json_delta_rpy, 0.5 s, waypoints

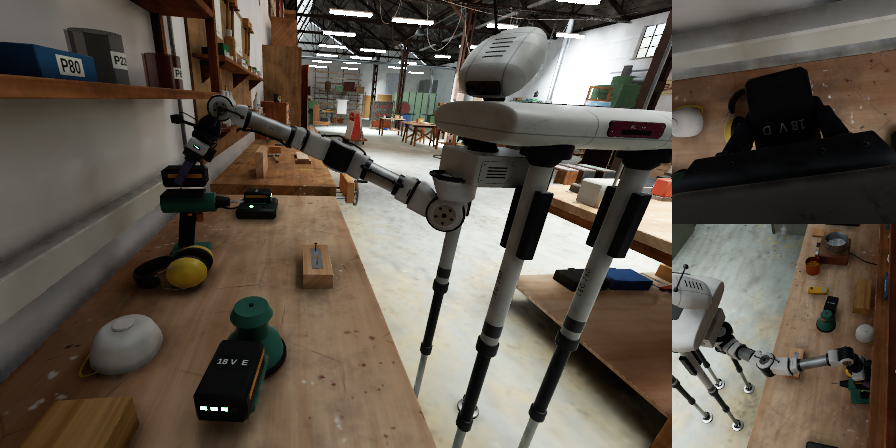R 999 -105 244, 52 7 -85, 11 -99 -1, 72. Camera 678 800 465, -13 -92 -37, -99 12 5

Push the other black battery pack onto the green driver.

{"arm": {"position": {"x": 13.9, "y": -1.5, "z": -24.0}, "rotation": {"roll": -0.4, "pitch": -0.5, "yaw": -0.1}, "grip": 0.56}}
